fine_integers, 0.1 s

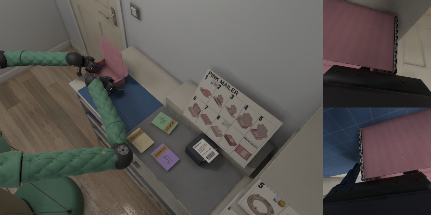R 830 5 26, 66 -2 -75, 4 100 0, 100. L 844 224 25, 66 -2 -75, 3 100 0, 26. Base. Camera 364 -914 1253, 38 41 -83, 73 -68 0
83015,516,2567,458,24145,-147,10010,84351,22418,2499,384,24182,-157,2644,0,0,0

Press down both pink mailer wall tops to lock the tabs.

83103,453,2874,493,23721,-213,10010,84362,22350,2666,375,23721,-153,2644,21,1,2
